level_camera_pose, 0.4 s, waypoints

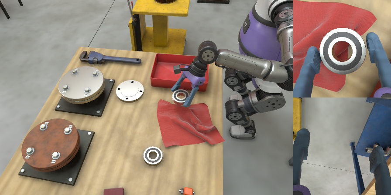R 260 608 1238, 0 100 0, -20 0 -98, 100. L 97 727 607, -43 87 -22, -46 0 89, 77. Camera 809, -5 77 64, 100 6 0
R565652560500600500480500402100 L524682402457587478454500589077

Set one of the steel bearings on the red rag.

L542687402462588472441500581055
